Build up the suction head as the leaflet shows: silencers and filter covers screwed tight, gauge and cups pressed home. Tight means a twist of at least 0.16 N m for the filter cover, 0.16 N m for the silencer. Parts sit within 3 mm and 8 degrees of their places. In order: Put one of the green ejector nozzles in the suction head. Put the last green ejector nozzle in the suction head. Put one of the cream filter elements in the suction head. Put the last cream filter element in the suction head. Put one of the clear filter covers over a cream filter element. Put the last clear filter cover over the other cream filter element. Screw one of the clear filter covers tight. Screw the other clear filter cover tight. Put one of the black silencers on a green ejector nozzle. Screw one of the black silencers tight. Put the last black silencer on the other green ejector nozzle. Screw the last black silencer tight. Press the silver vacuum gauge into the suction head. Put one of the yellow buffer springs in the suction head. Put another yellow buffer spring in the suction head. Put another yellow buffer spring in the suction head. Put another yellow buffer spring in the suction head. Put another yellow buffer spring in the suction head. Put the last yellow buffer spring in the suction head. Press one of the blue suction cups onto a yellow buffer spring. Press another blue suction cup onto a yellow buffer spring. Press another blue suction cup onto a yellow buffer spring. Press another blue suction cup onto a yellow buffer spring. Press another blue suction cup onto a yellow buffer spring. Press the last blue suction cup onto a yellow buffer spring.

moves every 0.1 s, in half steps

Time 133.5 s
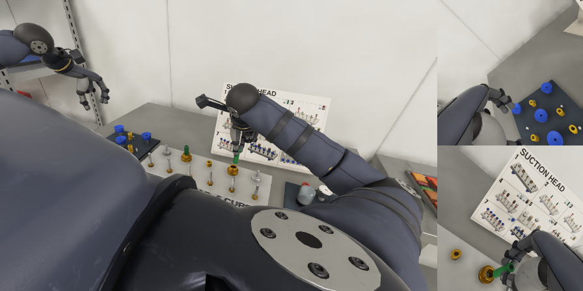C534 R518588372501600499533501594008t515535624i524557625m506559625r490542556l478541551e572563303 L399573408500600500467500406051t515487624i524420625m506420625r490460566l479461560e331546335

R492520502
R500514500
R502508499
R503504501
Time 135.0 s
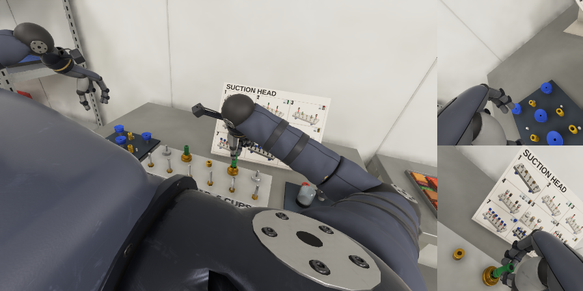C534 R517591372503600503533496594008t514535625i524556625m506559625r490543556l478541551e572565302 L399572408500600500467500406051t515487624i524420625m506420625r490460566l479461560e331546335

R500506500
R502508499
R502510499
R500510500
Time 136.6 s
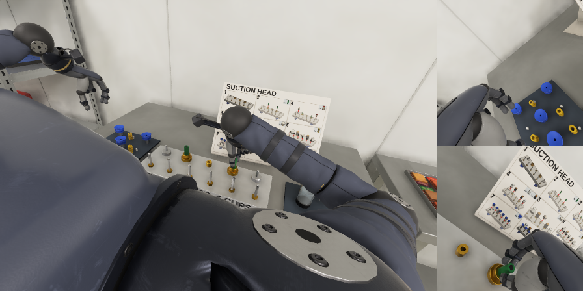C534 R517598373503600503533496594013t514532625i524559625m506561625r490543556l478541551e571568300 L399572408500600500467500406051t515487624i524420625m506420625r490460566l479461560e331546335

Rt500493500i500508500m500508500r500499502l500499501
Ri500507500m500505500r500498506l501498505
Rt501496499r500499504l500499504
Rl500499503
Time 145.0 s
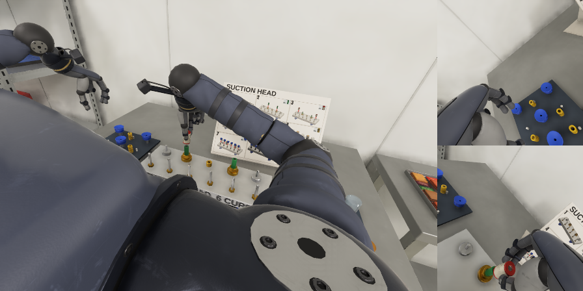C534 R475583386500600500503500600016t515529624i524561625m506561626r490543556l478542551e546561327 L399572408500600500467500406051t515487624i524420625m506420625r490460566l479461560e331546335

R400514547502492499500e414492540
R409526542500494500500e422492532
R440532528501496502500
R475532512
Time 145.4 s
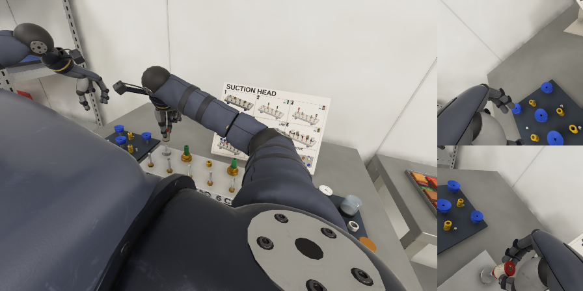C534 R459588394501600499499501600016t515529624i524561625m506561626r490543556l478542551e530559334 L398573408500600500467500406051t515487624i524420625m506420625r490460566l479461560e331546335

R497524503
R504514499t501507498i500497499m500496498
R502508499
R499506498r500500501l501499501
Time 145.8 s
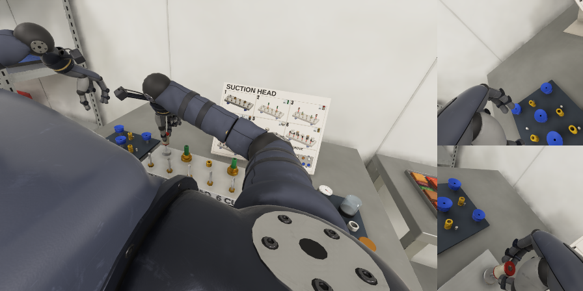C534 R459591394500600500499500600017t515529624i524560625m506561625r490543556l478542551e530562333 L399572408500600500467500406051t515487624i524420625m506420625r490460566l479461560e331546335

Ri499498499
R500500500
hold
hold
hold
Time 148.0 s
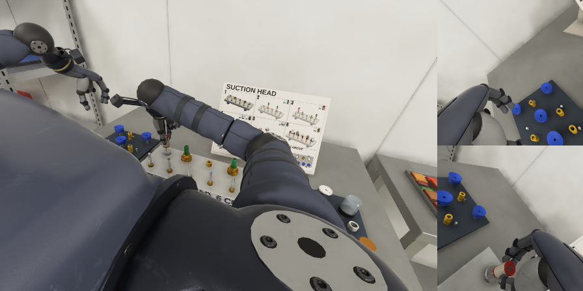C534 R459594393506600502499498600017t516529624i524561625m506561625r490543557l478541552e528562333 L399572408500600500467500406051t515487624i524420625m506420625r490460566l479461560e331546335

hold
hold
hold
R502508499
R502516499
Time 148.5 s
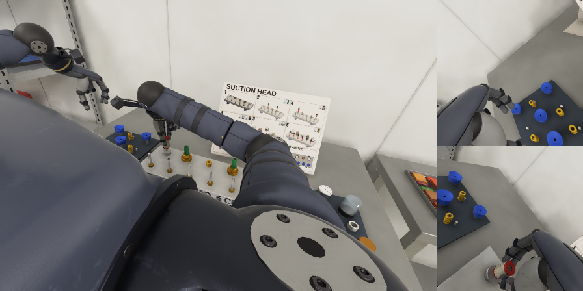C534 R459596393506600502499498600017t516529624i524561625m506561625r490543557l478541552e528563333 L399572408500600500467500406051t515487624i524420625m506420625r490460566l479461560e331546335

R500520500
R500520500t500505499m500497499
R499512498t500502500i500499500m500499500
Rt500499500i500501500m500501500
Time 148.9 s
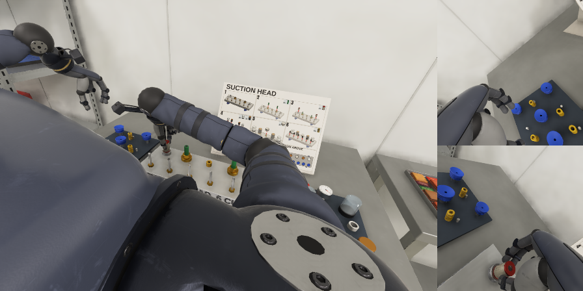C534 R459599393506600502499498600018t515529624i524561625m506561626r490543557l478541552e528565332 L399572408500600500467500406051t515487624i524420625m506420625r490460566l479461560e331546335

Rt500498500i500502500m500502500
Rt500497500i500504500m500503500
R500500500t500496500i500505500m500504500
Rt500496500i500507500m500508500r500500502l500499503
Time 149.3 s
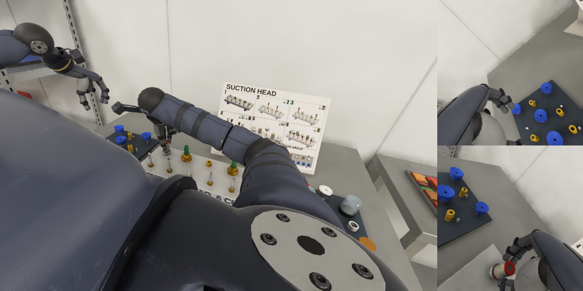C534 R459599393506600502499498600026t515525624i524566625m507566626r490543557l478541552e528565332 L399572408500600500467500406051t515487624i524420625m506420625r490460566l479461560e331546335

Rr500497504
Rr500497504
Rr500500502l500500502
Ri500501500r500500502
Rr500500502l500500502
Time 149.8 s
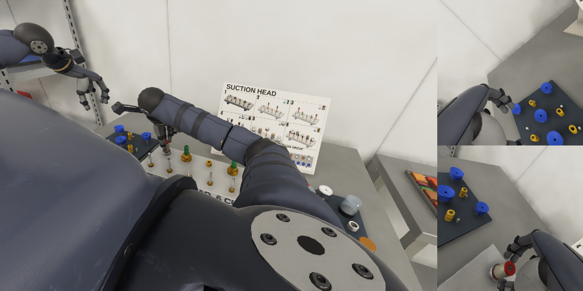C534 R459599393506600502499498600033t515523624i524570625m507571626r490541562l478540556e528565332 L399572408500600500467500406051t515487624i524420625m506420625r490460566l479461560e331546335

R499496498r500500502
R500480500r500500502l501500502
R504466501r500500502
R522462495500498500500r500500502
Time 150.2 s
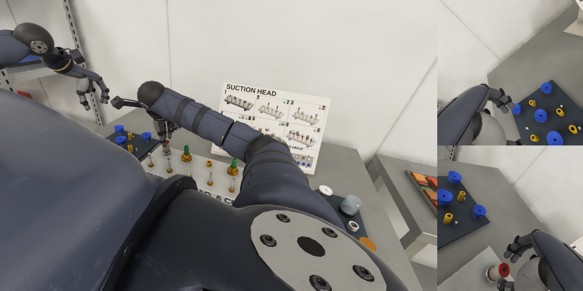C534 R459595393506600503499498600033t515523624i524571625m507571626r490540564l478540558e528563333 L399572408500600500467500406051t515487624i524420625m506420625r490460566l479461560e331546335

R547468489500496500500l500499501
R577474485500492500500r500500501e575488478
R599480481498488501500e595490463
R610488477499486503500e603500448
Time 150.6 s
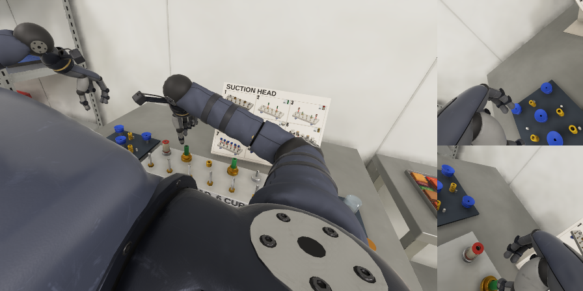C534 R477589390506600503492498600033t515523624i524571625m507571626r490540566l478539559e543561328 L399572408500600500467500406051t515487624i524420625m506420625r490460566l479461560e331546335

R611494472499486503500e600502438
R609496473498488501500e594498434
R605498474498488501500
R606502476497486503500
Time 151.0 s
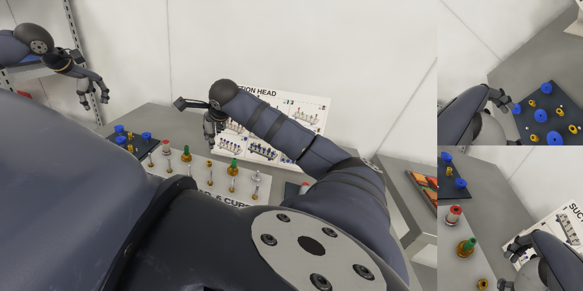C534 R500588384504600503482498598033t515523624i524571625m507571626r490540566l478539559e564561314 L399572408500600500467500406051t515487624i524420625m506420625r490460566l479461560e331546335

R608504476499486503500
R610504475498486501500
R606506472498486501500
R607506474499488503500
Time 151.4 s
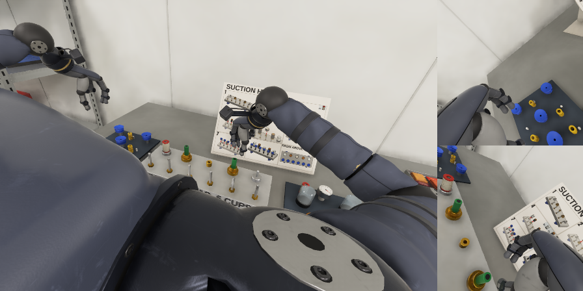C534 R524589378503600502471499596033t515523624i524571625m507571626r490540566l478539559e578560296 L399572408500600500467500406051t515487624i524420625m506420625r490460566l479461560e331546335

R608508476499488503500e542480421
R609508479498486501500
R611512479498486501500
R610518475498486501500
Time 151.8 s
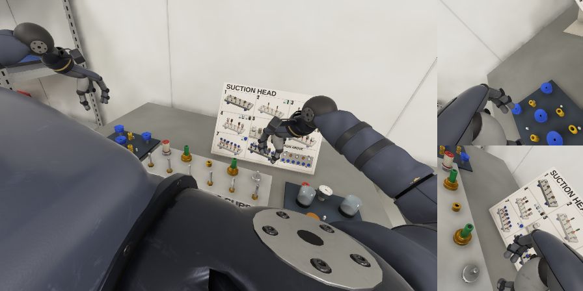C534 R548592373501600501462499592033t515523624i524571625m507571626r490540566l478539559e585556279 L399572408500600500467500406051t515487624i524420625m506420625r490460566l479461560e331545335

R607520474498486501500
R605526474498486501500
R606530476500488500500
R598538479500488500500
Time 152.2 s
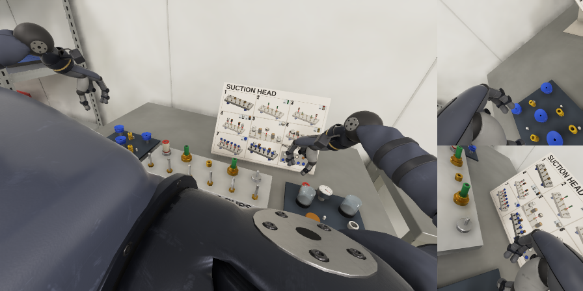C534 R570597367501600501453500588033t515523624i524571625m507571626r490540566l478539559e588555269 L399572408500600500467500406051t515487624i524420625m506420625r490460566l479461560e331545335

R584546481498488501500
R553546489498492501500
R522540497
R504524499
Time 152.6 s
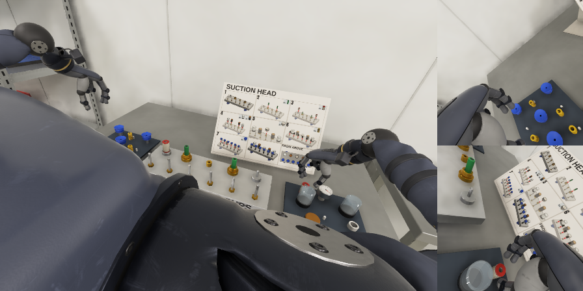C534 R580607365500600500449500586033t515523624i524571625m507571626r490540566l478539559e587558268 L399572408500600500467500406051t515487624i524420625m506420625r490460566l479461560e331545335

hold
hold
hold
R499516503
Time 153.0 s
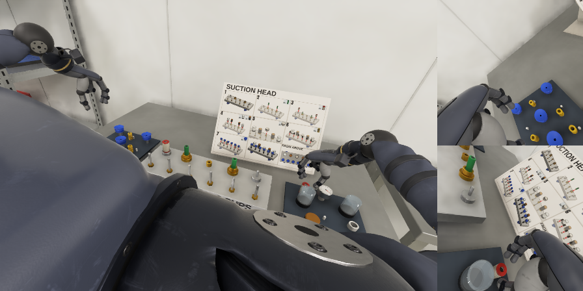C534 R580607365500600500449500586033t515523624i524571625m507571626r490540566l478539559e587558268 L399572408500600500467500406051t515487624i524420625m506420625r490460566l479461560e331545335

R498532507
R497538505e498506507
R499532503e499504503
R500516500
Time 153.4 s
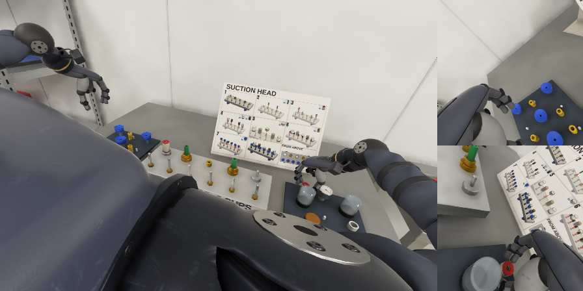C534 R580615366500600500449500586033t515523624i524571625m507571626r490540566l478539559e587560269 L399572408500600500467500406051t515487624i524420625m506420625r490460566l479461560e331546335

R498506501
R500500500
Rt500504500i500497500m500495500
Rt500505500i500496500m500494500
Rt500505500i500496500m500494500
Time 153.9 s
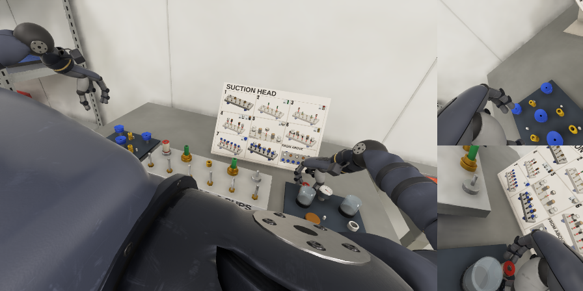C534 R580615366500600500449500586027t515526624i524569625m507567626r490540566l478539559e587560269 L399572408500600500467500406051t515487624i524420625m506420625r490460566l479461560e331546335

Rt500504500i500496500m500494499
Rt500504500i500496500m500494500
Rt500504500i500496500m500495500
R500498500t500499500i500496500m500500499
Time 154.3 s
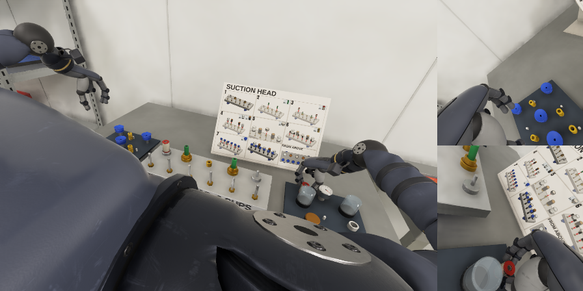C534 R580615366500600500449500586019t515529625i524564625m507562626r490540566l478539559e587560269 L399572408500600500467500406051t515487624i524420625m506420625r490460566l479461560e331546335

R500488500i500496500m500501499
R500476500i500495500
R500460500i500495500
R500450500t500505499i499499500m500499500
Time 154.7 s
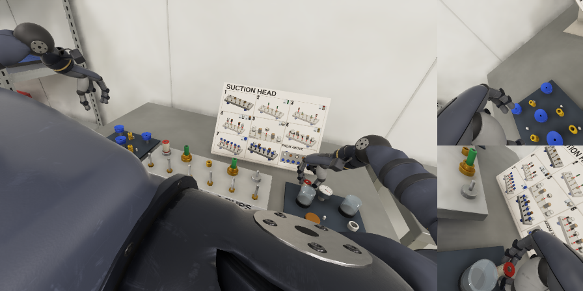C534 R580610366500600500449500586019t515527625i524559626m507563625r490540566l478539559e587558269 L399572408500600500467500406051t515487624i524420625m506420625r490460566l479461560e331546335

R500456500t500509498i499499499m500497499r500500498l501500499
R498468501t500507498i499500499m500498499r500500497l501500497
R498484501t501506499i500497499m500497499
Rt501506499i499496499r500500497l500500497
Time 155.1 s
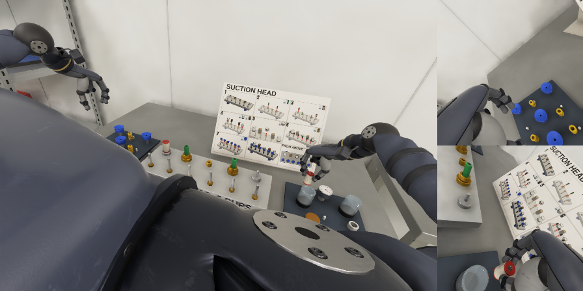C534 R579603366500600500449500586017t515530624i524561625m507563625r490540563l479539557e588556269 L399572408500600500467500406051t515487624i524420625m506420625r490460566l479461560e331546335

Rt501507499i499495499m499496499r500500497
Rl500501498
Rr500501497l501501498
hold
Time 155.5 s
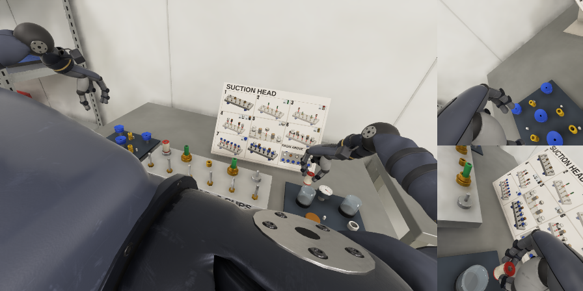C534 R579603366500600500449500586016t515529625i523560626m506562625r490540560l479540554e588556269 L399572408500600500467500406051t515487624i524420625m506420625r490460566l479461560e331546335

R500490500l500501498
R498470501
R484446501t500508498r500501499
R458424501
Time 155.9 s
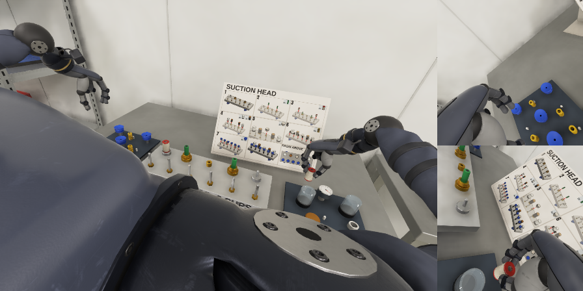C534 R578597367500600500449500586016t515529625i523560626m506562625r490541558l478541552e588555269 L399572408500600500467500406051t515487624i524420625m506420625r490460566l479461560e331546335

R431420501
R410436500
R395458500r499501499e499488517
R389478500t501509497m500496498
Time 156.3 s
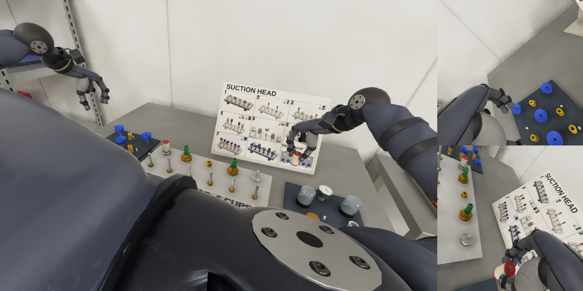C534 R560583367501600500449500586016t515530625i523560626m506562625r490542558l478541552e588551271 L399572408500600500467500406051t515487624i524420625m506420625r490460566l479461560e331546335

R391496500t501510497i499495498m500495498r500501498l500501499
R395516500
R418530499
R455538498t500507499i500496499m500497499
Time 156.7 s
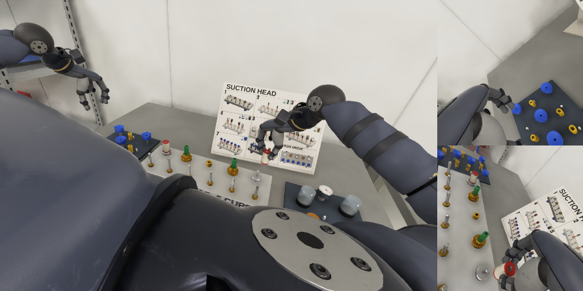C534 R538585367501600500449501586016t515530624i523560625m506562625r490543556l478542551e586554278 L399572408500600500467500406051t515487624i524420625m506420625r490460566l479461560e331546335

R485534499
R497522499r500500501
R500512500i499497499l501499501
R500508500
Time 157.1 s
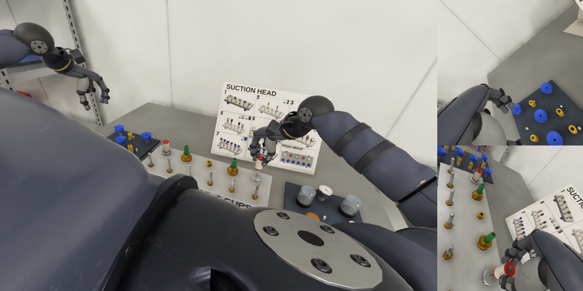C534 R536590367500600500449500586016t515529625i524559625m506562625r490543557l478542551e586556278 L399572408500600500467500406051t515487624i524420625m506420625r490460566l479461560e331546335

hold
R500502500
hold
hold
hold
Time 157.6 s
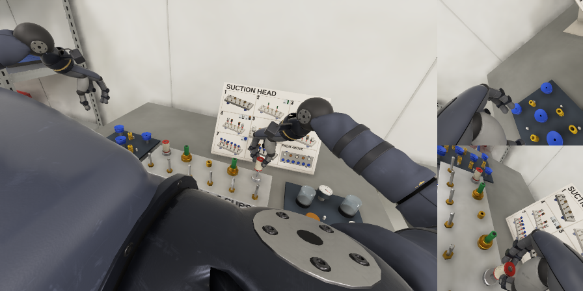C534 R536591367500600500449500586016t515530625i523560625m506562625r490543557l479541552e586556278 L399572408500600500467500406051t515487624i524420625m506420625r490460566l479461560e331546335

R499500498504500499500
R501500496506500498500
R500500494506500498500
R501500496506500498500
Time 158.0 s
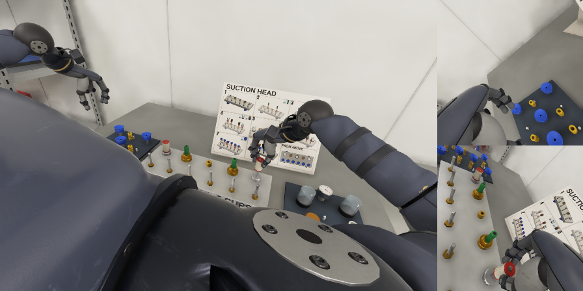C534 R536591366501600504449498586016t515530625i523560625m506562625r490543557l479541552e586556276 L399572408500600500467500406051t515487624i524420625m506420625r490460566l479461560e331546335

hold
R499502498502500499500
hold
R500504500
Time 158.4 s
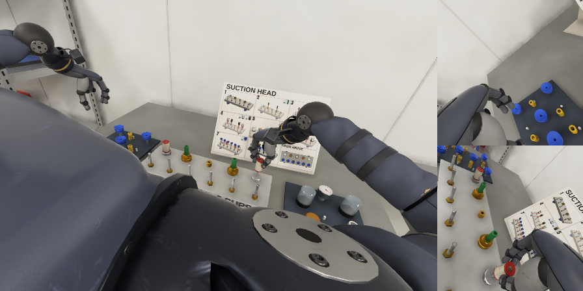C534 R536592366502600505449497586016t515530625i523560625m506562625r490543557l479541552e587556275 L399572408500600500467500406051t515487624i524420625m506420625r490460566l479461560e331546335

R502506499
R502508499
R500508500
R500508500
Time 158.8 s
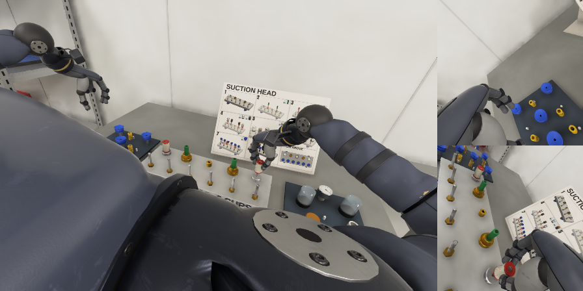C534 R536593366502600505449497586016t515530625i523560625m506562625r490543557l479541552e587557275 L399572408500600500467500406051t515487624i524420625m506420625r490460566l479461560e331546335

hold
R500502500
hold
R500500500
R500500500
R500508500
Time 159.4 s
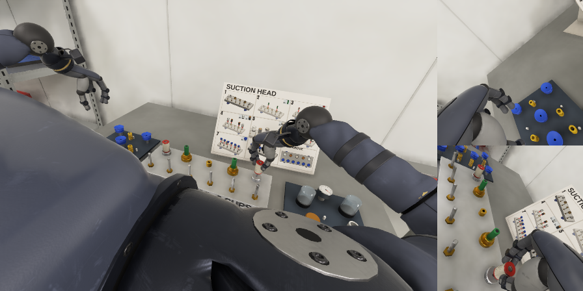C534 R536594366502600505449497586016t515530625i523560625m506562625r490543557l479541552e586557274 L399572408500600500467500406051t515487624i524420625m506420625r490460566l479461560e331546335

R499518498
R499522498
R502520499t501506498i500497499m500498499
R500512500t500502500i500499500m500499500
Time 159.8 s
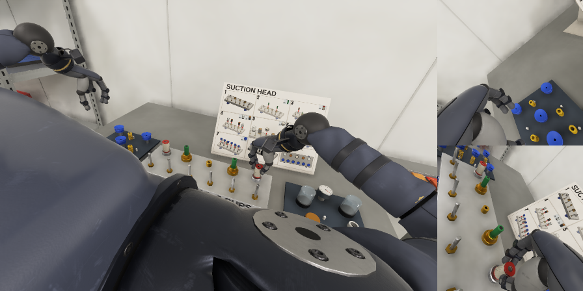C534 R536598366502600505449497586016t515530625i524560625m506562625r490543557l479541552e586559274 L399572408500600500467500406051t515487624i524420625m506420625r490460566l479461560e331546335

Rt500499500i500501500m500501500
Rt500498500i500502500m500502500
R500500500t500497500i500504500m500503500
Rt500496500i500505500m500504500
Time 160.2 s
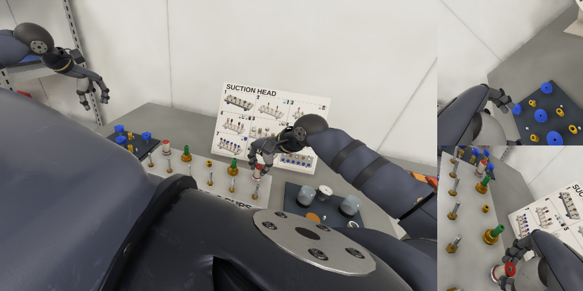C534 R536599366502600505449497586021t514527625i524562625m506564625r490543557l479541552e586559274 L399572408500600500467500406051t515487624i524420625m506420625r490460566l479461560e331546335

Rt500494500i500509500m500506500r500499502l500499503
Rt501496500m500505500r500497504
Rr500497504
Rr500498504l501498503
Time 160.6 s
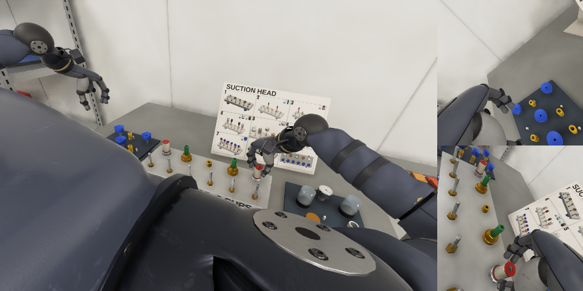C534 R536599366502600505449497586033t515522625i524571625m506570625r490540561l478540555e586559274 L399572408500600500467500406051t515487624i524420625m506420625r490460566l479461560e331546335

Rr500500502l501498503
Rr500500502
R500496500r500500502l500500502
R500482500t500501500
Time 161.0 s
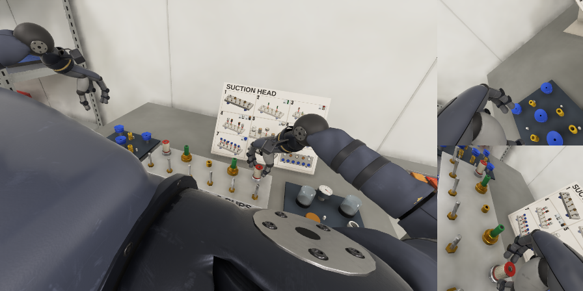C534 R536598366502600505449497586034t515522625i524571625m506571625r491539564l479538558e586559274 L399572408500600500467500406051t515487624i524420625m506420625r490460566l479461560e331546335

R502466499t500497500i500504500m500504500r500500502
R511450496500504500500t500490500i500510500m500511500r500501501l500501501
R525442492500510500500
R546454487498522501500i500506500e512470473
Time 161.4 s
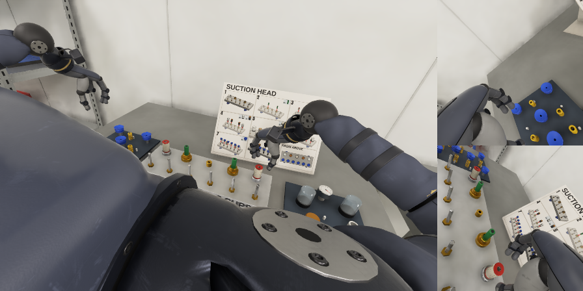C534 R539588365502600505452497588050t515515625i524579626m506580625r491540566l479539559e587555273 L399572408500600500467500406051t515487624i524420625m506420625r490460566l479461560e331546335

R563476482496530501500e512474460
R572492481498534501500e510478455
R572504481499536503500
R571512479499536503500
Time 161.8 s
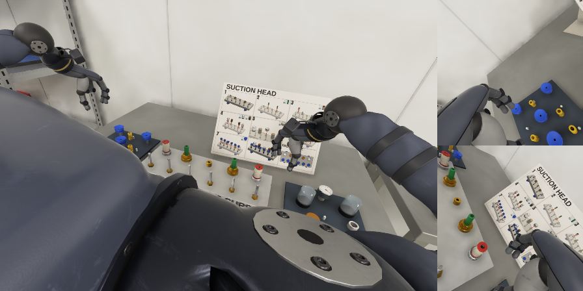C534 R553586361502600503475497597054t515512625i524581626m506581625r491540566l479539559e590550264 L399572408500600500467500406051t515487624i524420625m506420625r490460566l479461560e331545335

R568518478496534501500
R567526480498534501500
R568534484498534501500
R562542484498534501500
